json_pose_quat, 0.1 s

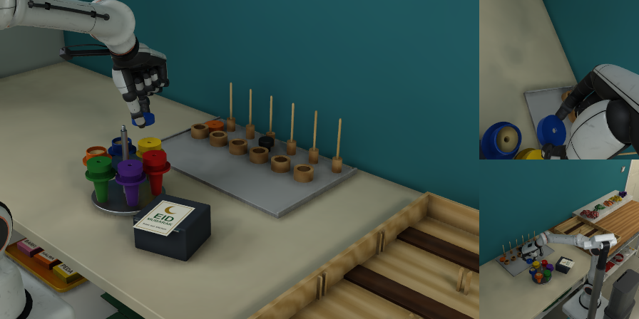R 578 161 170, 13 -13 -98, 76 64 2, 27, tips 21 34 176, 21 101 178, 9 64 89, -14 60 80, -31 60 73. Base. Camera -351 -1011 779, 66 61 -44, 68 -73 0
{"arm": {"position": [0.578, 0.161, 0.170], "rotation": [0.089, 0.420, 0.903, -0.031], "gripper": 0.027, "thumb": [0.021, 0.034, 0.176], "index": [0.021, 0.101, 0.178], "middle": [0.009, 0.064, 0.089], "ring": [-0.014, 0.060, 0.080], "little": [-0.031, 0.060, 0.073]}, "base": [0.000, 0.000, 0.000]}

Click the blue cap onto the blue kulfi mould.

{"arm": {"position": [0.535, 0.172, 0.176], "rotation": [0.079, 0.424, 0.902, -0.035], "gripper": 0.011, "thumb": [0.022, 0.056, 0.171], "index": [0.024, 0.077, 0.172], "ring": [-0.014, 0.061, 0.080], "little": [-0.031, 0.060, 0.072]}}
